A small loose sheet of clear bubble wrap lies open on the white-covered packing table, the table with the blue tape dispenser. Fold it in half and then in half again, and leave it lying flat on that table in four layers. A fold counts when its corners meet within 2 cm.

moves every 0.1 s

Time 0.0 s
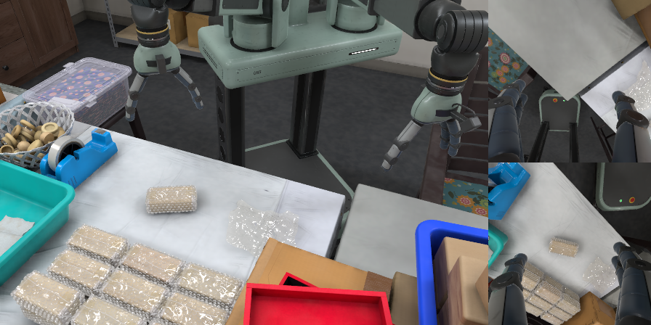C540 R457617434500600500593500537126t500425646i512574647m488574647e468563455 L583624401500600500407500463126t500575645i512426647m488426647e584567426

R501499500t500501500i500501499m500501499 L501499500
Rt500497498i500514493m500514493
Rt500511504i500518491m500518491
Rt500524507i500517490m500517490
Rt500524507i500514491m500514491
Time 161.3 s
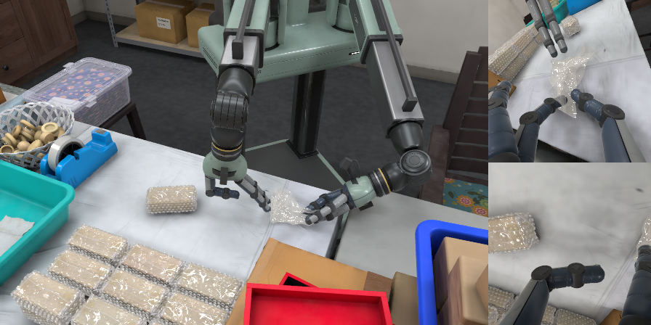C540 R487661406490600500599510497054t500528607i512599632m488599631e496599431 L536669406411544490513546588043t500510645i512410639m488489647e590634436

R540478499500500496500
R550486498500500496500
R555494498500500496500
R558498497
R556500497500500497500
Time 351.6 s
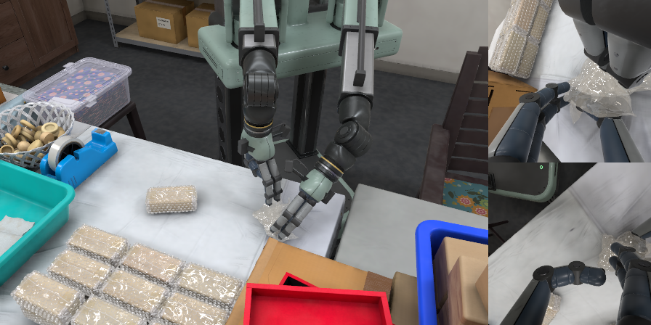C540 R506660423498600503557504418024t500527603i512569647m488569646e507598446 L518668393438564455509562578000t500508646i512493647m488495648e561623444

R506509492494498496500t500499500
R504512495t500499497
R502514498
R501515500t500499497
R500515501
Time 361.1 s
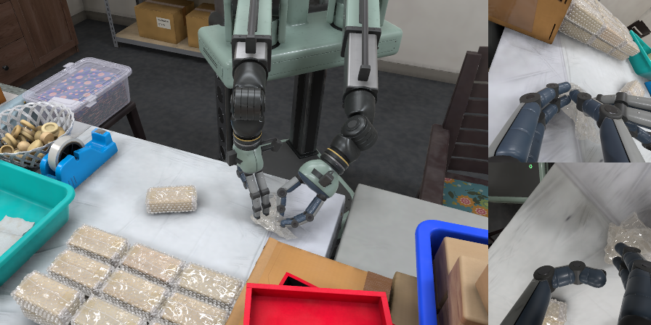C540 R500667421499600503545503411030t500527601i512574644m488574645e503603444 L520664396434557452426454549000t500508646i512494647m488495648e565623449

L501498498486512490500
L501498498486512490500
L501498499486512490500
L501498499486512490500
L501498499486512490500
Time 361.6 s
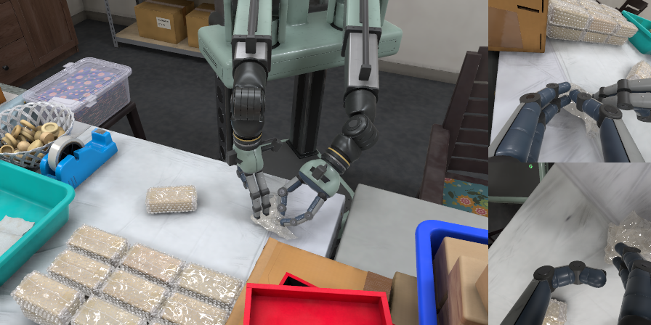C540 R500667421499600503545503411030t500527601i512574644m488574645e503603444 L521663396434557452430476568000t500508646i512493647m488496648e566622449

L501498498486512490500
L501498498486512491500
L501498498486512491500
L501498498486512490500
L501498499486512490500
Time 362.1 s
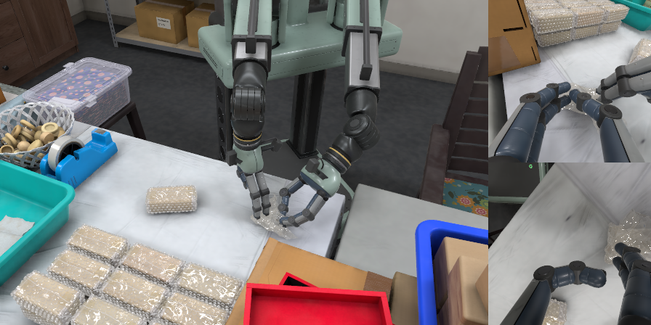C540 R500667421499600503545503411030t500527601i512574644m488574645e503603444 L521662395433557452441500581000t500508646i512494647m488496648e566622448

L501498499486512490500
L501498499487512491500
L501499499491508493500
hold
L500500499
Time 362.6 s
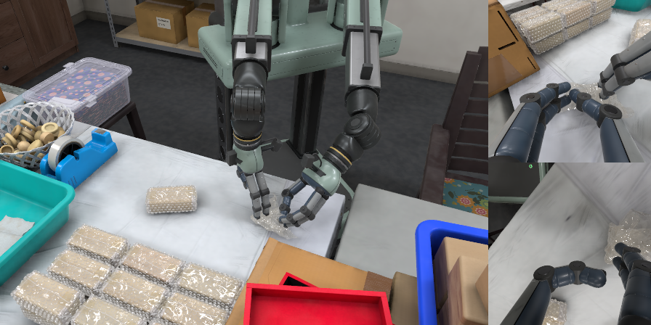C540 R500667421499600503545503411030t500527601i512574644m488574645e503603444 L521662395433557452452517586000t500508646i512494647m488496648e566621448

hold
hold
R500503500502500501500 L501499500t500490495i500508496m500509495
R500500500501500501500 Lt500502498i500496499m500496498
R500500500501500501500 Lt500516500i500483500m500484499
R500500500501500501500 L502499500t500521500i500480500m500483499
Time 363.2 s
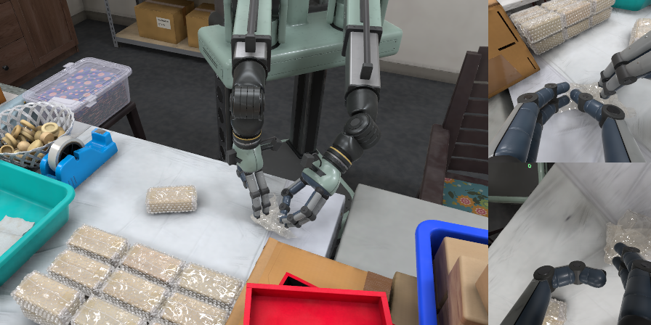C540 R500667421499600502545502411029t500527601i512573645m488574645e502603445 L521662395434557452452517586005t500512645i512489646m488491647e566621448

L502498501t500518500i500482500m500480499
Lt500509500i500491500m500487500
R500501500 L503497501t500503500m500493500
L505497502
L509495503
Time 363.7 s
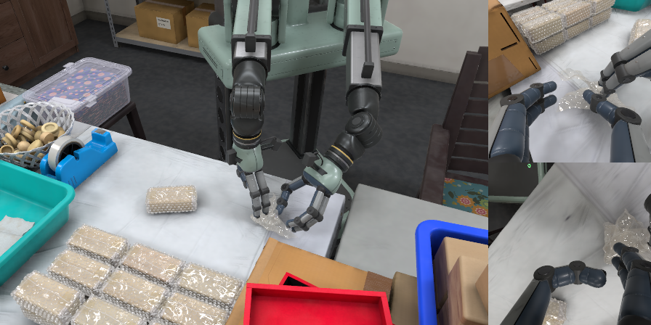C540 R500667421499600501545502411028t500527601i512573645m488573645e502603445 L522661396434557452452517586039t500529645i512473647m488473647e567620449

L512493504
L514492504
L515492504
L515492505
R500500500 L515492504499501499500
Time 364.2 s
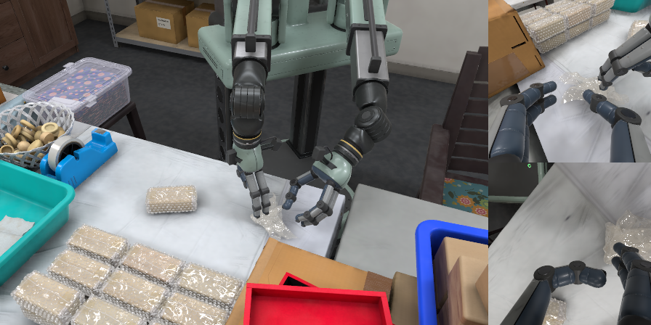C540 R500667421499600502545502411028t500527601i512573645m488573645e502603445 L527658397434557452452517586039t500529645i512473647m488472647e571618451

R500496500503501501500 L516493503494503496500
R500491500504501502500 L517494500489504493500
R500485500505500502500 L518495499485505491500
R500481501504498502500 L518496498483506489500
R499477502503496502500 L519496498482506489500
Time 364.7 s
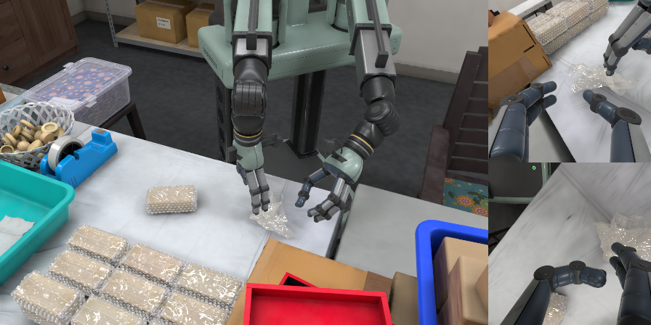C540 R500663421497600506545506411026t500527601i512570646m488570646e503600443 L534656397436556448459533585039t500529645i512473647m488472647e576617454

R499475505502494502500 L519496498482506488500
R500477510502492501500 L517498500482506488500
R501480516502490501500 L515500502482506488500
R503484522502488501500t500500501 L513503505482505488500
R505487526502487501500t500500502 L512504507482505488500
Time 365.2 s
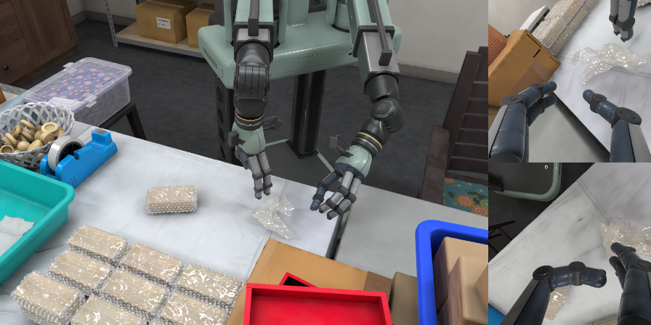C540 R500655426495600508555509417025t500527601i512569646m488570646e504593446 L541656397440552439474559576039t500529645i512473647m488472647e579618459

R504492520501490501500 L511505508482505488500
R503496512t500499498 L510505508483504489500
L507504506488503492500
hold
hold
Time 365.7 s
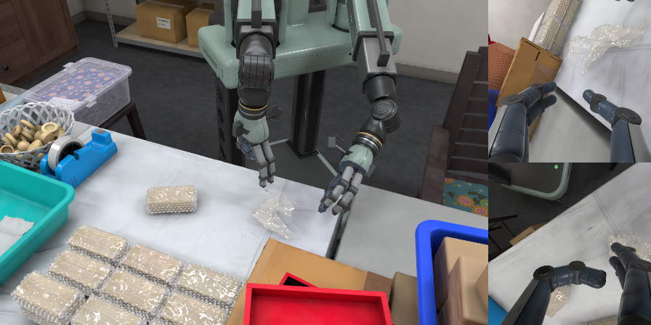C540 R501653431493599508562510422026t500526600i512569646m488570646e506592451 L544657400443547432487576564039t500529645i512473647m488472647e580622465

hold
Rt500501501
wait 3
L500499501
hold
Rt500500501
Rt500500502 L501499501
Rt500500501
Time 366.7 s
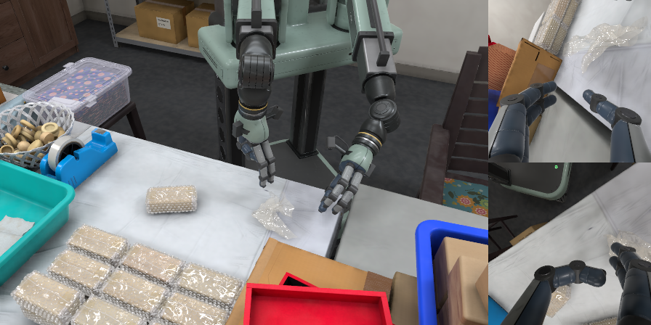C540 R501653431493599508562511422025t500527602i512569646m488570646e506592451 L544657400444547432487576563039t500529645i512473647m488472647e580622466

Rt500499498
hold
L497501497502499500500
L491503490507496501500
L485506484511494502500
Rt500500501 L481507480514492503500
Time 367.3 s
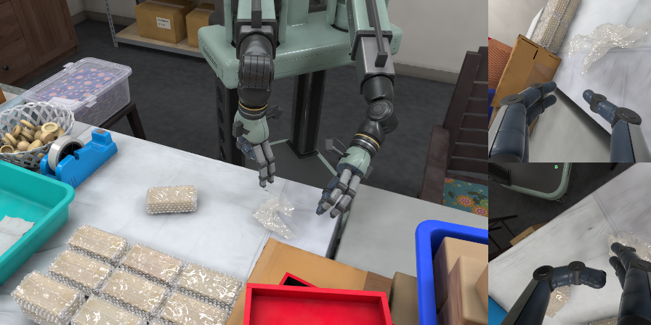C540 R501653431493599508562510422026t500526600i512569646m488570646e506592451 L542659398445550433485572567039t500529645i512473647m488472647e578621463

L480507479515492503500
L480507478515491503500
L480507481513493503500
L481506486509495502500
L482505491505497501500
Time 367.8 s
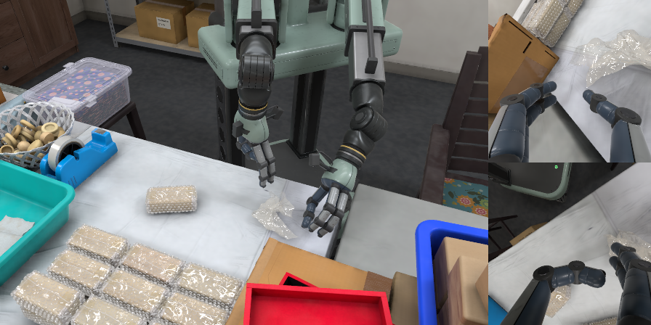C540 R501653431493599508562511422026t500526601i512569646m488570646e506592451 L534662390450560438475558577039t500529645i512473647m488472647e569620452

L482504495503498501500
R498499496 L484503496
R495500488499499499500 L485504498
R491502480499498499500 L488505498
R489503475498497498500t500501501 L493506499
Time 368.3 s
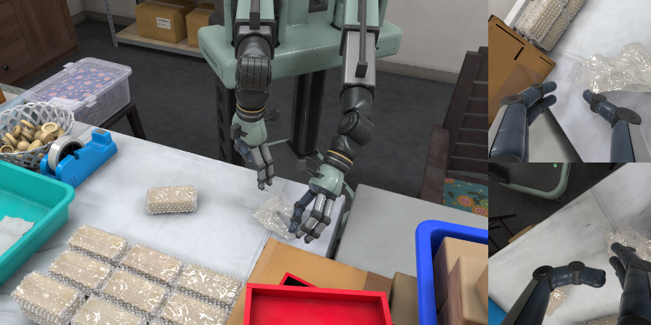C540 R500653428494600507563510423026t500526601i512569646m488570646e504592448 L527664388450562439473556578039t500529645i512473647m488472647e563621449

R490504475 L497507500
R494506479 L499508501
R499509483499499500500t500500501 L499507501
R502511487
R504512489t500500501 Lt500503501
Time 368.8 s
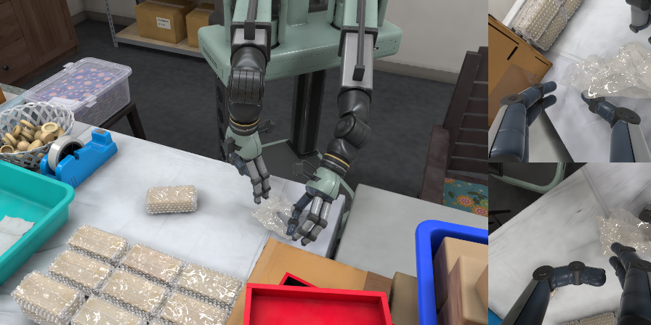C540 R497656420495600506565508424025t500527602i512569646m488570646e502595441 L526666389450561439472555579036t500526644i512473647m488472647e562623449

R505513490
R505513492t500499497 Lt500505502
R505513492 Lt500506502
R504512493 Lt500507502
R504512494
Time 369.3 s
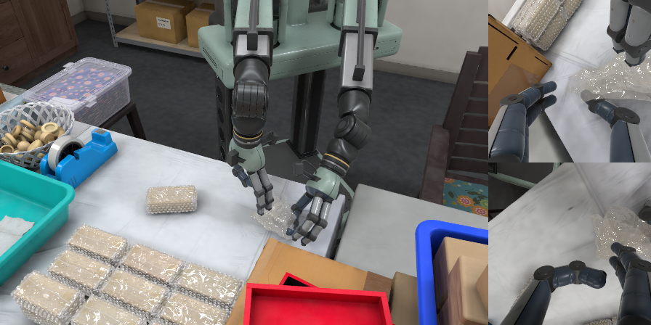C540 R499662416495600506565508424026t500526600i512569646m488570646e503599437 L526666389450562439472555579036t500526645i512473647m488472647e562623449

R503511496 Lt500508502
R503510497t500500501 Lt500509502
R502510498
R502510498 Lt500509502
R501509498 Lt500510503
